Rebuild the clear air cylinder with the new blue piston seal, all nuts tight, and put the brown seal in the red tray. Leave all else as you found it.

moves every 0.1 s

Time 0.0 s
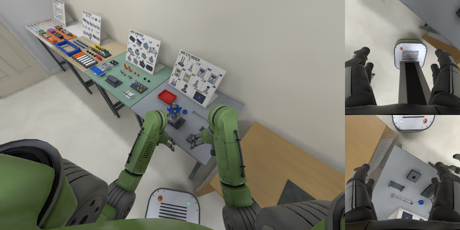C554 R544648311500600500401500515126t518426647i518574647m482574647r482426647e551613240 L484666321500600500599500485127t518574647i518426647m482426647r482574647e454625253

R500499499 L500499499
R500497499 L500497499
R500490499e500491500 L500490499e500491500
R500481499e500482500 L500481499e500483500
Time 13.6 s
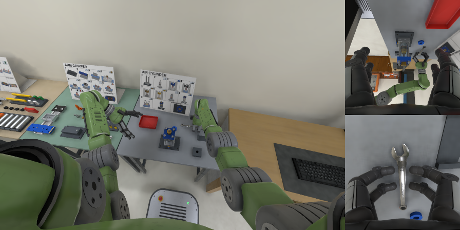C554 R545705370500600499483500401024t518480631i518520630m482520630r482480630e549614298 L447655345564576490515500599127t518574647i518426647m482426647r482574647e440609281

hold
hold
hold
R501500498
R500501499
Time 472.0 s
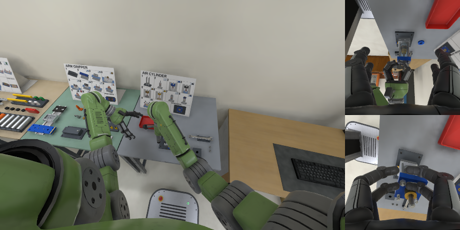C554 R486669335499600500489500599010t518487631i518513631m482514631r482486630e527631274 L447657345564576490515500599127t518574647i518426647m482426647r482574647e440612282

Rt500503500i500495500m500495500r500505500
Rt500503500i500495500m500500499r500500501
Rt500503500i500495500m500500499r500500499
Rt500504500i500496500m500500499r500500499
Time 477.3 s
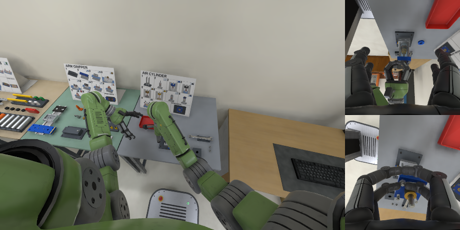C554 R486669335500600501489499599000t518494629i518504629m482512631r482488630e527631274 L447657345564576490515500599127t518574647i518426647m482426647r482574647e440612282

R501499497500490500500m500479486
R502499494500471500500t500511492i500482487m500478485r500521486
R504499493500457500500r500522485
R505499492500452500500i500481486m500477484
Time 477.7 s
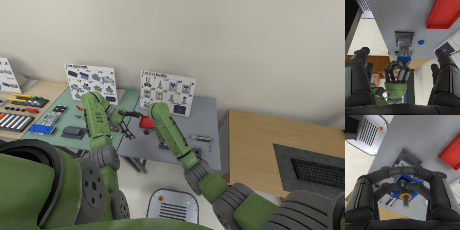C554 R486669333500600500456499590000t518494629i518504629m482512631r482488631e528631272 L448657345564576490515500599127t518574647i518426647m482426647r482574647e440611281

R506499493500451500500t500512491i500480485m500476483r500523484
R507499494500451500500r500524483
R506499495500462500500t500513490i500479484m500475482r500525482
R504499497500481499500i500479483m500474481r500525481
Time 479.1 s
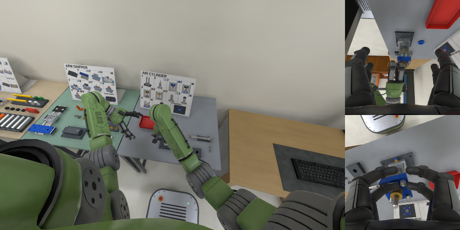C554 R489669331500600500408500540013t518485631i518514630m482515631r482485631e529631270 L447657345564576490515500599127t518574647i518426647m482426647r482574647e440612282

hold
R499499500500510501500
R497499501500529501500
R496499503500543500500
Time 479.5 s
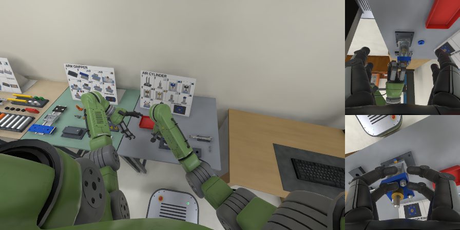C554 R488669332500600500417500556015t518484631i518515630m482516631r482484630e529631271 L447657345564576490515500599127t518574647i518426647m482426647r482574647e440612282

R495499504500548500500
R496499505500548500500
R497499506500548500500
R499499505501538500500
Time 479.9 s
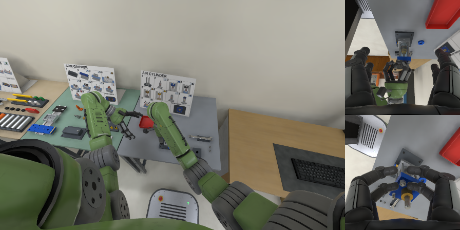C554 R486669334500600500472500596015t518484631i518515630m482516631r482484630e527631273 L447657345564576490515500599127t518574647i518426647m482426647r482574647e440612282

R500499502501520501500
R501499499
hold
hold
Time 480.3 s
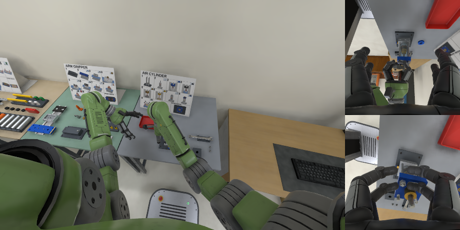C554 R486669335499600500489500599015t518484631i518515630m482516631r482484630e527631274 L447657345564576490515500599127t518574647i518426647m482426647r482574647e440612281

Rt500506500i500495500m500495500r500505500
hold
Rt500505500i500495500m500495500r500505500
Rt500504500i500495500m500495500r500505500
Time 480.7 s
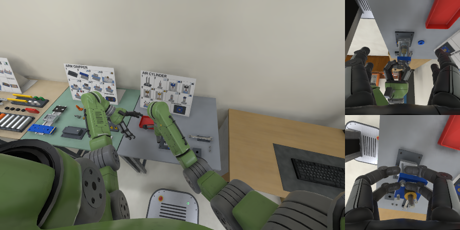C554 R486669335499600500489500599005t518490631i518511630m482512631r482488631e527631274 L447657345564576490515500599127t518574647i518426647m482426647r482574647e440612282

Rt500503500i500495500m500500499r500500499
Rt500503500i500495500m500500499r500500499
Rt500504500i500496500m500500499r500500499
Rt500502497i500496497m500493497r500507497
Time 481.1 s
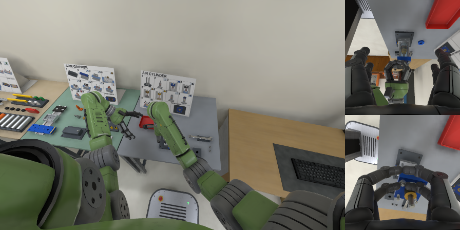C554 R486669335499600500489500599000t518494631i518507631m482512630r482488630e527631274 L447657345564576490515500599127t518574647i518426647m482426647r482574647e440612282

hold
Rt500502497i500495496m500492497r500508497
Rr500509497
Rt500504498i500495497m500491496r500509496
R502500497500490500500i500494497m500490495r500510495
R503500494500471500500t500504498i500493497m500489495r500511495
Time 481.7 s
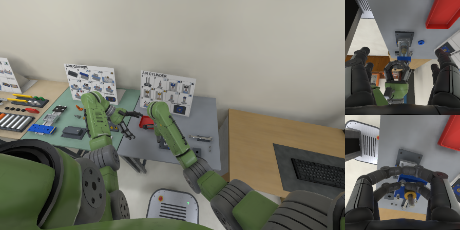C554 R486669335499600500488499599000t518494629i518506629m482512631r482488631e527631274 L447657345564576490515500599127t518574647i518426647m482426647r482574647e440612282

R504499493500457500500t500505498i500492496m500488494r500512494
R505499492500452500500t500505497i500492495m500487493
R506500493500451500500t500506496i500491494m500486492r500513492
R507500494500451499500t500506496i500490494r500514492
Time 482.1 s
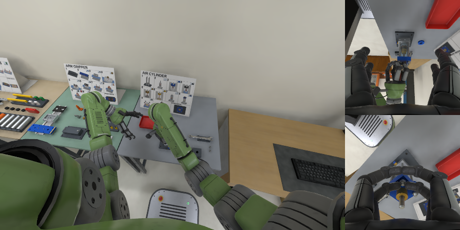C554 R487669332499600500428499569000t518494629i518505629m482512631r482488631e528631271 L448657345564576490515500599127t518574647i518426647m482426647r482574647e440612282

R506500495500462499500i500490494m500485491r500515491
R504500497500481500500t500507495i500489493m500484490
Ri500488493m500483490r500516490
R501500499500500500500t500508495i500488492m500482489r500517489
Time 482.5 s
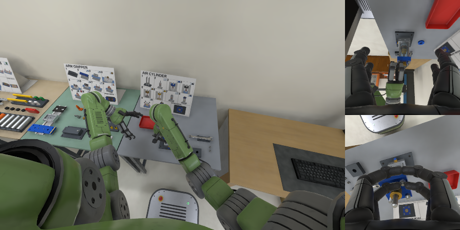C554 R488669331500600500408499540000t518494629i518505629m482512631r482488631e529631270 L448657345564576490515500599127t518574647i518426647m482426647r482574647e440612282

Ri500487492r500518489
Rt500507496i500489493m500484490r500516490
Rt500500498i500497497m500491494r500508494
Rt500493501i500507501m500500498r500499498
Rt500491501i500511501m500504499r500496499
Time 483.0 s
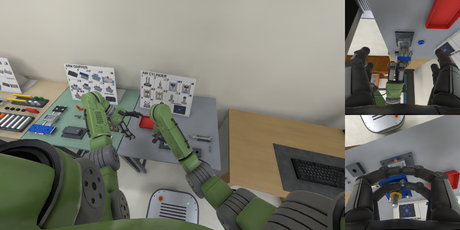C554 R488669331500600500408500540000t518492629i518506629m482512631r482488631e529631270 L447657345564576490515500599127t518574647i518426647m482426647r482574647e440612282

Ri500510502
Rr500496501
Rr500498500
hold
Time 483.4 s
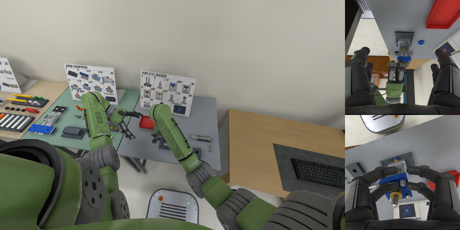C554 R488669331500600500408500540014t518485630i518515631m482516630r482484630e529631270 L447657345564576490515500599127t518574647i518426647m482426647r482574647e440612282

R500499499500510500500
R497499501500529500500
R495499503500543500500
R495500504500548500500r500501500
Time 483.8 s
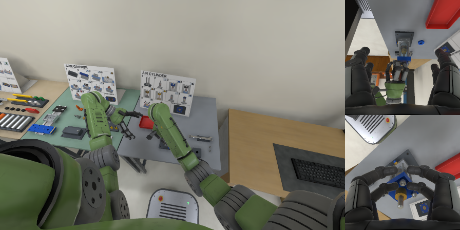C554 R487669332500600500428500569015t518485630i518515631m482516630r482484630e528631271 L447657345564576490515500599127t518574647i518426647m482426647r482574647e440612282

R497499505500548501500
R498499506500548501500
R500499504500538500500
R501499502501520500500
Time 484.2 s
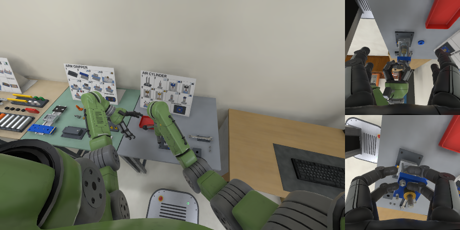C554 R486669335500600500484500599015t518485630i518515631m482516630r482485630e527631274 L447657345564576490515500599127t518574647i518426647m482426647r482574647e440612282

hold
hold
hold
Rt500505500i500495500m500495500r500504500
R500499498
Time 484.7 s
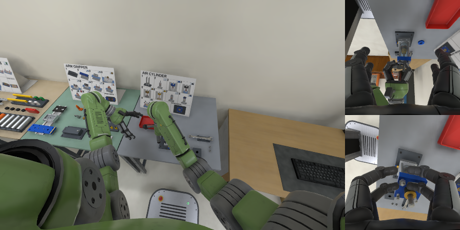C554 R486669335500600501489499599013t518486630i518515631m482515630r482485630e527631274 L447657345564576490515500599127t518574647i518426647m482426647r482574647e440612282

Ri500495500m500495500r500504500
Rt500503500i500495500m500495500r500505500
Rt500503500i500495500m500499500r500500501
Rt500503500i500495500m500500499
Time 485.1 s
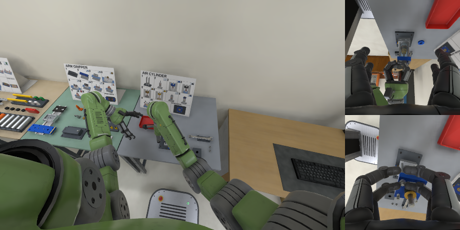C554 R486669335500600501489499599001t518491630i518508631m482512631r482488631e527631274 L447657345564576490515500599127t518574647i518426647m482426647r482574647e440612282

Rt500504500i500496500m500500499r500500499
Rt500504500
Rt500501499i500496498m500495498r500505498
Rt500502498i500494496m500493497r500507497
Rt500503497i500492495m500491496r500509496
Rt500504497i500492495m500490495r500510495
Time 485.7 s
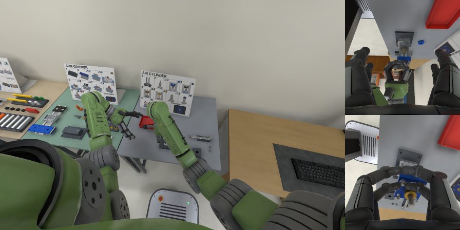C554 R486669335500600501489499599000t518493630i518505630m482512631r482488631e527631274 L447657345564576490515500599127t518574647i518426647m482426647r482574647e440612282

R502500497500490500500t500505497i500491495r500511495
R502500495500471500500t500505497m500489494r500511494
R504500493500457500500i500490494m500488494r500512494
R505500492500452500500t500506496i500490493m500487493r500513493
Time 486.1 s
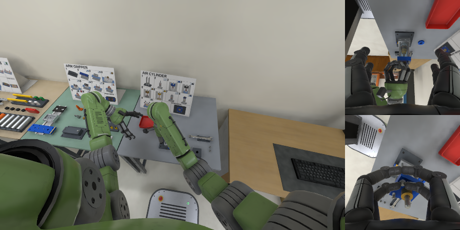C554 R486669334500600501456499590000t518493630i518505630m482512631r482488631e527631273 L448657345564576490515500599127t518574647i518426647m482426647r482574647e440612282

R506500493500451500500i500489493r500514493
R507500494500451500500t500507495i500488492m500485491r500514491
R506500495500461500500t500508495r500515491
R504500497500480500500i500487491m500484490r500516490
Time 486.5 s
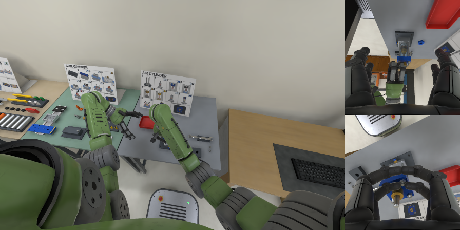C554 R488669331499600501411499545000t518493630i518505630m482512631r482488631e529631270 L447657345564576490515500599127t518574647i518426647m482426647r482574647e440612282

Rt500509495i500486491m500483490r500517490
Rt500509494i500485490m500482489r500517489
Ri500485489r500518488
Rt500508494i500487490m500483490r500516490
Rt500501497i500496495m500491494r500509494
Rt500494500i500507499m500500498r500499498
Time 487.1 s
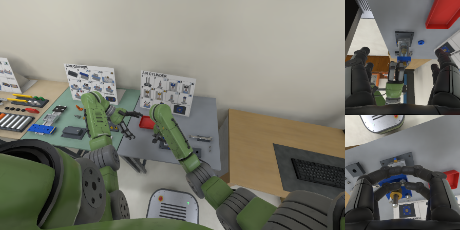C554 R488669331499600501409499540000t518493630i518505630m482512631r482489631e529631270 L447657345564576490515500599127t518574647i518426647m482426647r482574647e440612282

Rt500491502i500511501m500504500r500496500
Rt500492502m500504500r500495500
R501498499500500500500t500496501
Rr500498500
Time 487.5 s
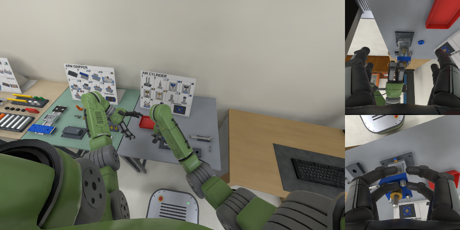C554 R488669331500600500409499540013t518485631i518514630m482515631r482485630e529631270 L447657345564576490515500599127t518574647i518426647m482426647r482574647e440612282

R500499499
R499500500500510500500
R497499501500528500500m500499500
R496499503500543500500
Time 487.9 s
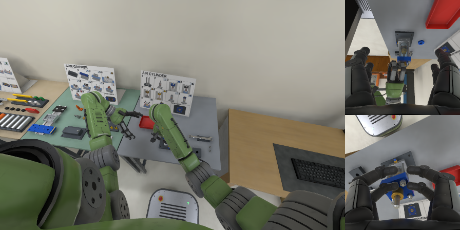C554 R488669332500600500417500556015t518485631i518515631m482516631r482484630e529631271 L447657345564576490515500599127t518574647i518426647m482426647r482574647e440612282

R495499504500548500500
R496499505500549500500
R498499506500549500500
R500498504501538501500
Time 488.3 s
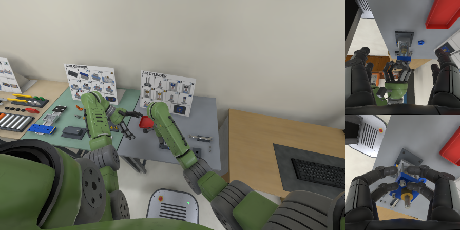C554 R486669334500600500472500596015t518485631i518515631m482515631r482484630e527631274 L447657345564576490515500599127t518574647i518426647m482426647r482574647e440612282

R501499501501520501500
hold
R501499499500500500500
hold
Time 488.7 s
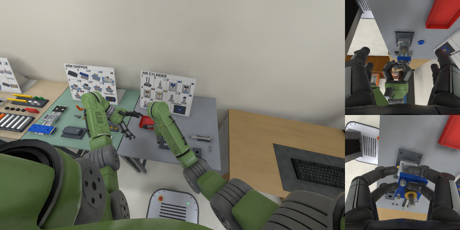C554 R486669335500600500489500599015t518485631i518515631m482515631r482484630e527631274 L447657345564576490515500599127t518574647i518426647m482426647r482574647e440612282

hold
Rt500505500i500495500m500495500r500505500
R500499499
Rt500505500i500495500m500495500r500505500
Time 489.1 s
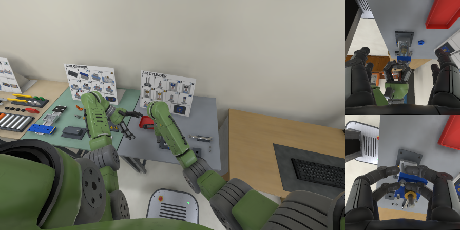C554 R486669335500600500489500599007t518489631i518512631m482512631r482488631e527631274 L447657345564576490515500599127t518574647i518426647m482426647r482574647e440612282

Rt500504500i500495500m500495500r500505500
Rt500503500i500495500m500500499r500501500
Rt500504500i500495500r500500499
Rt500504500i500496500m500500499r500500499
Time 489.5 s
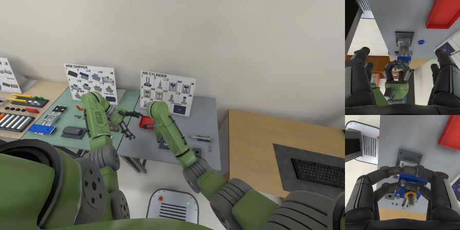C554 R486669335500600500489500599000t518493631i518507631m482512631r482488631e526631274 L447657345564576490515500599127t518574647i518426647m482426647r482574647e440612282

Rt500501499i500497498m500495498r500505498
Rt500507493i500487490m500485491r500515491
Rt500507493i500486490m500484491r500516491
Rt500507494i500487491m500483490r500516490
Rt500507495r500517490
R502499497500490500500t500508495i500487491m500482489r500518489
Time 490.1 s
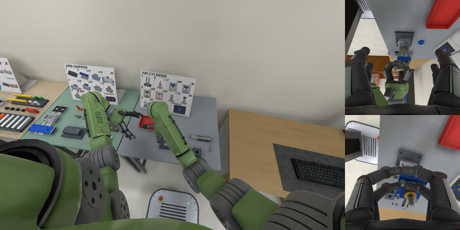C554 R486669335500600500489500599000t518494629i518505629m482512631r482488631e526631274 L447657345564576490515500599127t518574647i518426647m482426647r482574647e440612282

R502499494500471500500t500508494i500486490m500481488
R503499493500457500500t500509494i500485490r500519488
R505499492500452500500m500480487r500520487
R506499493500451500500t500510493i500484489m500479486r500521486
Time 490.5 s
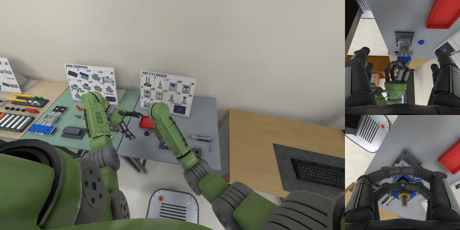C554 R487669333500600500441500580000t518494629i518505629m482512631r482488631e528631272 L448657345564576490515500599127t518574647i518426647m482426647r482574647e440611282

R507500494500451500500i500484488m500478485r500521485
R506500495500462500500t500511492i500483487r500522484
R504500497500481500500i500482487m500477484r500523484
Ri500482486m500476483r500523483
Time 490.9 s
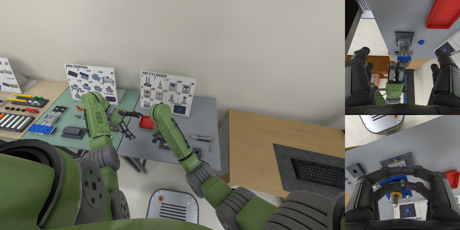C554 R488669331500600500409499540000t518494629i518504629m482512631r482488631e529631270 L447657345564576490515500599127t518574647i518426647m482426647r482574647e440612282

Rt500512492i500481486r500524483
R501500499500500500500t500512491i500480485m500475482r500524482
Rt500510492i500483487m500477484r500522484
Rt500503496i500493494m500487491r500513491
Rt500494501i500506501m500499498r500501498
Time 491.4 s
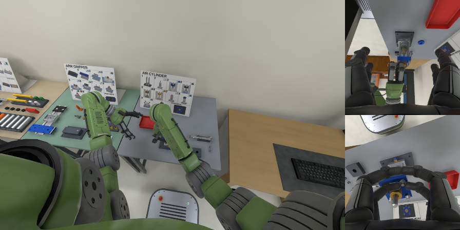C554 R488669331500600500408500540000t518493628i518504628m482512631r482488631e529631270 L447657345564576490515500599127t518574647i518426647m482426647r482574647e440612282

Rt500491502i500511502m500504499r500496499
Rm500504500
Rm500504500r500495500
Rr500498501
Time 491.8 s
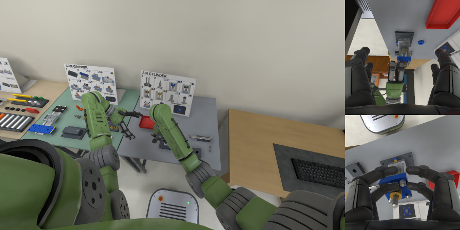C554 R488669331500600500408500540013t518485630i518514630m482515630r482485630e529631270 L447657345564576490515500599127t518574647i518426647m482426647r482574647e440612282

Rt500499500
R499499499500510500500
R497499501500529500500
R495498503500543500500m500499500
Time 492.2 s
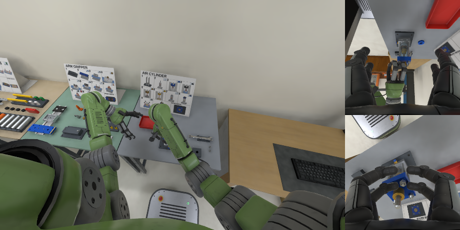C554 R487669332500600500422500562015t518484630i518515631m482516630r482484631e528631271 L447657345564576490515500599127t518574647i518426647m482426647r482574647e440612282

R495498505500548500500
R497499505500549500500
R498499506501549500500
R499499504501538500500
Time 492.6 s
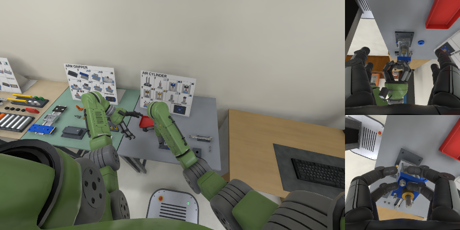C554 R486669335500600500479500598015t518484630i518515631m482515630r482484631e527631273 L447657345564576490515500599127t518574647i518426647m482426647r482574647e440612282

R500499501500519501500
R501499499500506501500
hold
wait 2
Rt500505500i500495500m500496501r500505500
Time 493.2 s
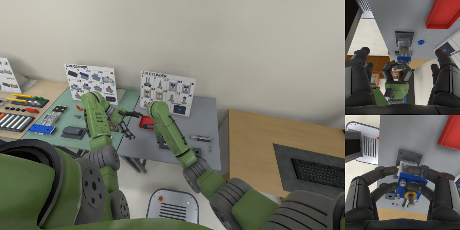C554 R486669335500600500489500599015t518484630i518515631m482515630r482484631e526631274 L447657345564576490515500599127t518574647i518426647m482426647r482574647e440612282

hold
Ri500495500m500495500r500505500
Rt500503500i500495500m500495500r500505500
Rt500503500i500495500m500499500r500501500
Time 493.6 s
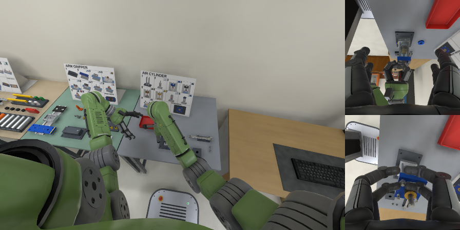C554 R486669335499600500489500599004t518489630i518510631m482512631r482488631e527631274 L447657345564576490515500599127t518574647i518426647m482426647r482574647e440612282

Rt500503500i500495500
Rt500504500i500496500
Rt500504500
Rt500501499i500497498m500496498r500504498
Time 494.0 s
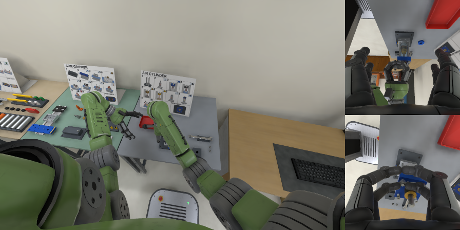C554 R486669335500600500489500599000t518493631i518506631m482512631r482488631e526631274 L447657345564576490515500599127t518574647i518426647m482426647r482574647e440612282

Rt500502497i500494496m500493496r500507496
hold
Ri500494496m500492496r500508496
R502499497500489500500t500503498i500494496m500491495r500509495
R502499494500471500500t500504498i500493496
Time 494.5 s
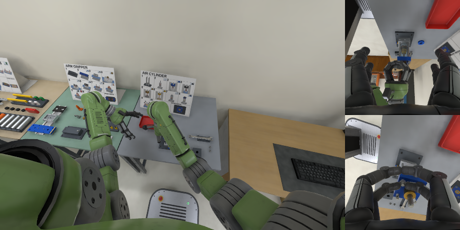C554 R486669334500600500478500598000t518493630i518505630m482512631r482488631e527631274 L448657345564576490515500599127t518574647i518426647m482426647r482574647e440612282

R503500492500457500500i500492495m500490494r500510494
R505500492500452500500t500505497m500489494r500511494
R506500493500451500500i500491495m500488493r500512493
R507500494500451500500t500506497i500490494m500487493r500513493
